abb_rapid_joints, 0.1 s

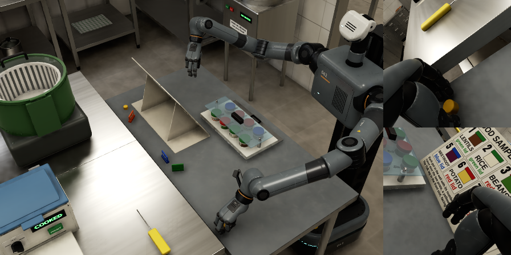R joints 21 65 19 83 87 -100 -44, 522 -529 139, 0 0 -100, 70 71 0, 57, tips 17 9 124, 27 83 124, 6 83 125, -13 40 66. L joints 81 48 -87 45 -97 46 -147, 779 259 19, 1 0 -100, -98 -21 -1, 32, tips 17 -24 123, 26 -71 125, 6 -73 124, -13 -40 66. Torso joints 581. Base. Camera 1240 1019 1349, -29 -67 -68, -90 43 -3
T_ROB_R: MoveAbsJ [21.2,64.7,19.4,83.2,87.1,-99.9,-44.2], vmax, fine, tool0;
T_ROB_R: g_MoveTo 57.3;
T_ROB_R: Set_thumb [16.6,9.5,123.7];
T_ROB_R: Set_index [26.9,83.3,124.4];
T_ROB_R: Set_middle [5.6,83.2,124.9];
T_ROB_R: Set_ring [-13.1,40.4,66.4];
T_ROB_L: MoveAbsJ [81.0,48.1,-87.2,44.8,-96.6,45.9,-147.1], vmax, fine, tool0;
T_ROB_L: g_MoveTo 31.9;
T_ROB_L: Set_thumb [16.9,-23.7,123.3];
T_ROB_L: Set_index [25.8,-71.4,124.6];
T_ROB_L: Set_middle [5.6,-72.7,124.1];
T_ROB_L: Set_ring [-13.1,-40.1,66.4];
Set_torso [580.6];
Set_base [0.0,0.0,0.0];

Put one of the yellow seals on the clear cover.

T_ROB_R: g_MoveTo 57.5;
T_ROB_R: Set_thumb [16.7,9.0,123.6];
T_ROB_R: Set_index [27.3,82.9,124.4];
T_ROB_R: Set_middle [5.6,83.3,124.9];
T_ROB_R: Set_ring [-13.2,40.4,66.5];
T_ROB_L: MoveAbsJ [80.9,48.1,-87.3,45.0,-96.8,45.8,-146.9], vmax, fine, tool0;
T_ROB_L: g_MoveTo 21.3;
T_ROB_L: Set_thumb [17.9,-34.7,121.3];
T_ROB_L: Set_index [24.8,-64.5,123.6];
T_ROB_L: Set_middle [5.6,-66.7,123.1];
T_ROB_L: Set_ring [-13.1,-40.1,64.4];
Set_base [-0.1,0.0,0.0];
